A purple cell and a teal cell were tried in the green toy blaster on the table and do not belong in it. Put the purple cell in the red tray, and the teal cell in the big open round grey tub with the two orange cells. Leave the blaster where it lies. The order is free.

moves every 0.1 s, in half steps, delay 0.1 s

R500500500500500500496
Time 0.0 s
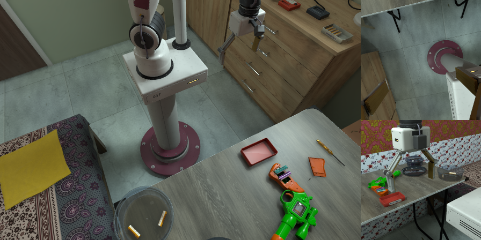C557 R551635410500600500410500456144

R504502490
R508506476500500500486
R518514452
R528524433498500499475
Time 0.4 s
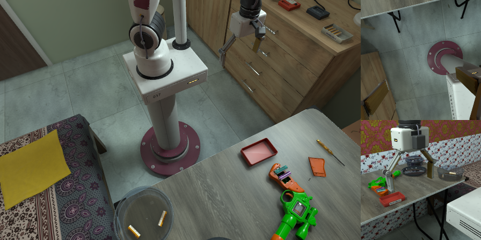C557 R552636407500600500410500456142

R536532409
R537536396498500499489
R540538383
R541538379497500498488
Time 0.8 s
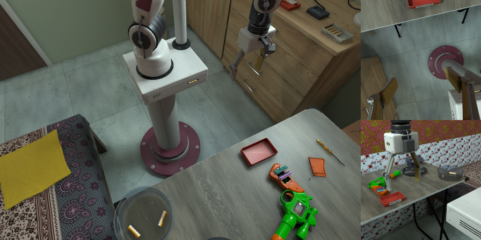C557 R558641392500600500410500456108

R541538375
R539538378495500497489
R541540379
R541540382496502500488
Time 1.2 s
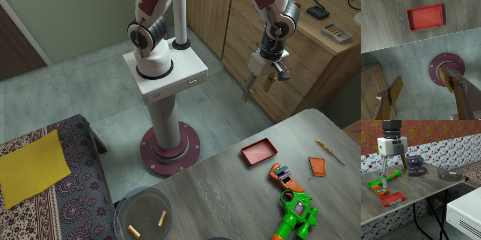C557 R565648370501600499410501456086

R542542380496502500500
R542542380497500498490
R543542378495500497500
R547540381
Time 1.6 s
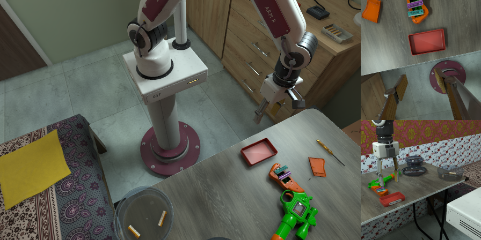C557 R572655350501600499410500457065

R547540381
R543538383497500498500
R539540381
R539546378495500497500
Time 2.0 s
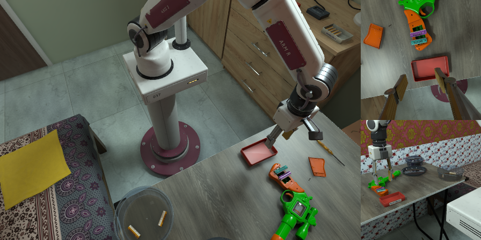C557 R579662329502600497410501457065

R537554389
R532560404
R525554431
R514542455
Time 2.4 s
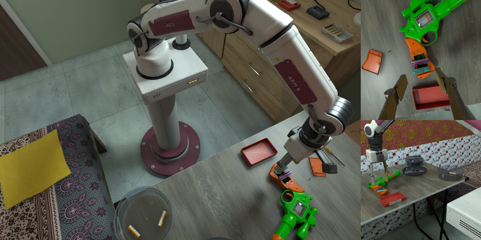C557 R585671310502600496410501457065

R508526476
hold
hold
hold
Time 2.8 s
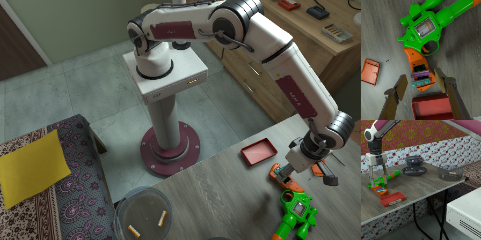C557 R587676306503600496410501457065

R502500501
R503512502
R505524503500498500500
R505534503502496501500
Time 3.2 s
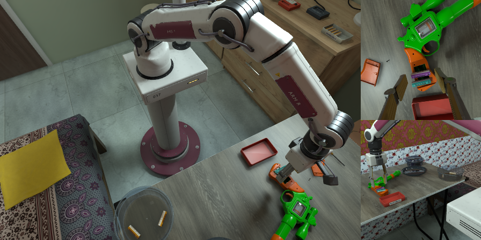C557 R587677306503600495410501457065

R505534503
R503528502501498503500
R502516501502500501476
hold
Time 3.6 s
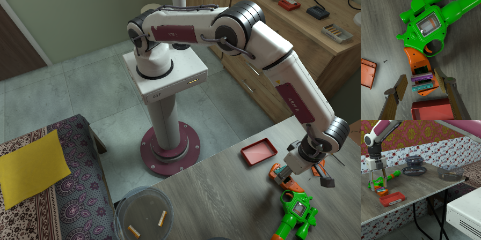C557 R588682306502600496411500455065

R500500500502500501500
R500490500
R500482500498500499500
R500468500497500498500
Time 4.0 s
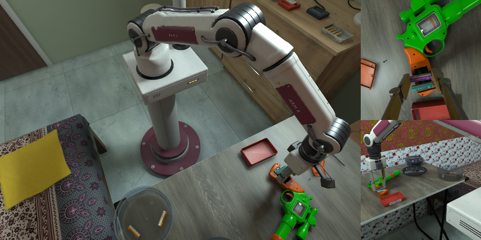C557 R588682306502600497411500455050

R500460500496500495500
R500458500
R498464499
R498478499
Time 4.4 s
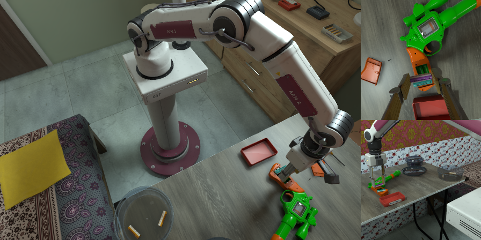C557 R588675306504600495411501455049

hold
hold
hold
R494500513
R486498526
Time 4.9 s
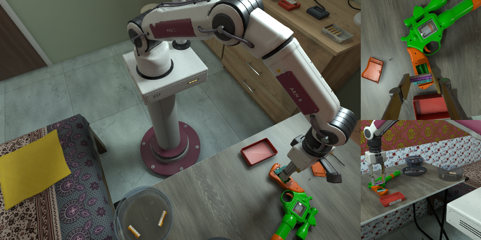C557 R588673306504600495411501455049

R472498548502500501500
R459498566502500504500
R447500585506500506500
R441504593506500506500
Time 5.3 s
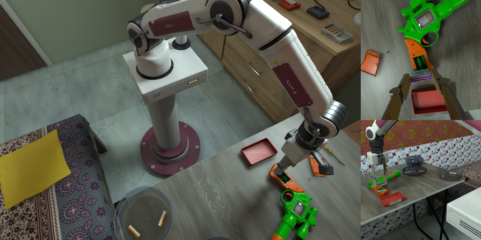C557 R583673313503600495411501455049

R443512587507500504500
R451522573507500504500
R466528550
R482528529
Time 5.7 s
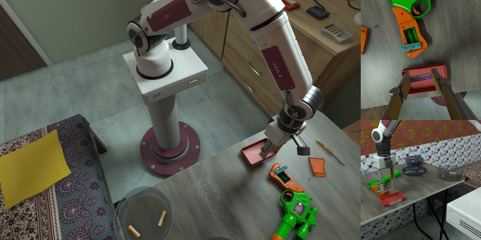C557 R574675328501600498411500455049

R494520510
R499510502502500501500
R500502500
hold
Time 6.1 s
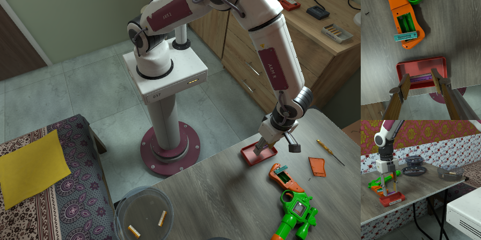C557 R572679332500600500411500455049

hold
R494514501
R491528504
R491544504
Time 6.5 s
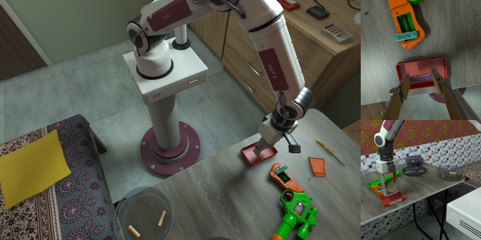C557 R571680332500600500411500455049

R494546501
R497538501
R500524500498500499515
hold
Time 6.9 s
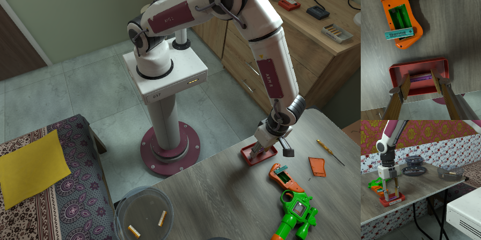C557 R570687332500600500411500455049

R500504500
hold
hold
hold
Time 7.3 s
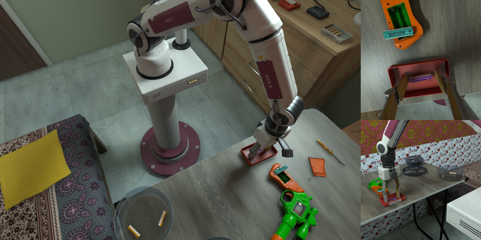C557 R570688332500600500411500455065

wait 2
R500480500
R501460498
R506434487
R517424473500502500500
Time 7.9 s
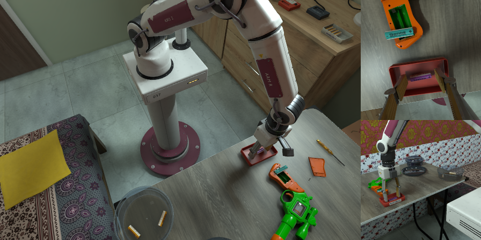C557 R570685332500600499411500455065

R542432444499504497500
R563456422499506497500
R574484409
R569504413498504499500
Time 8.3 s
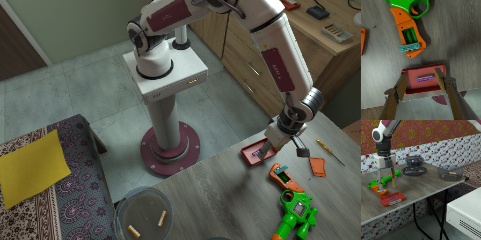C557 R576674324501600499410501457065

R550514435
R531520458
R514514481498502499500
hold
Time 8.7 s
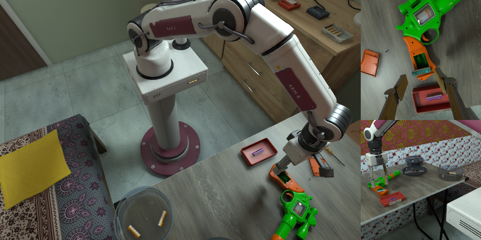C557 R586675311501600499409501458065

hold
hold
R500514500
R500526500502500501500
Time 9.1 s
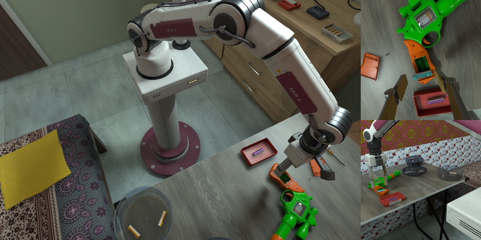C557 R586676311501600498409501459065

R497540501
R497538501502502501500
R500530500502502501500
R500520500
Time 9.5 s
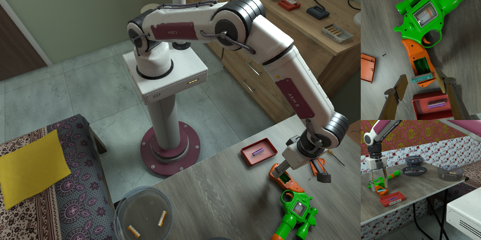C557 R586681311501600499409500459065

hold
hold
hold
R500500500500500500476
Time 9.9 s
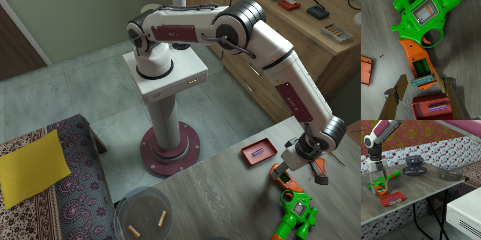C557 R586684311500600500408500460065

hold
hold
hold
hold
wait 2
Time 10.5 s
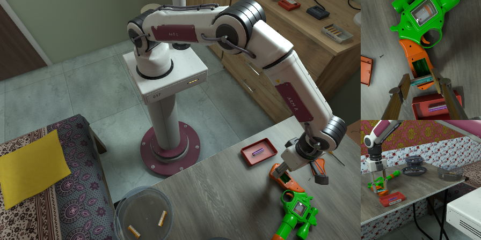C557 R586684310500600500408500460050

R499494502
R499484502
R497470501498500499500
R498460499497500498500
R499458497
